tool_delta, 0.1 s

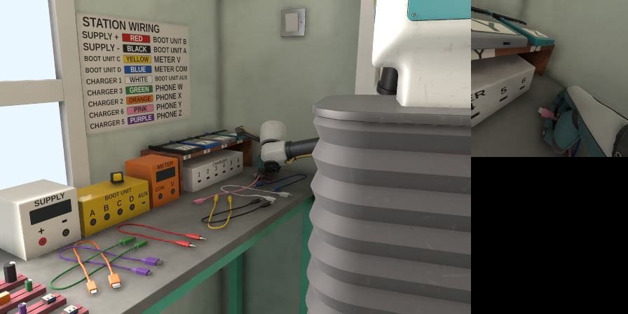R 80 365 1246, -23 95 20, 30 -13 95, 3, tips 19 34 105, 18 61 108, 7 43 68, -10 41 60, -21 40 54. Base. Camera 361, 0 23 97, 100 0 0

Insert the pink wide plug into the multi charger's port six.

R502502490500500500497t500505498i501493497m500500497r500500497l500500498 B500500500
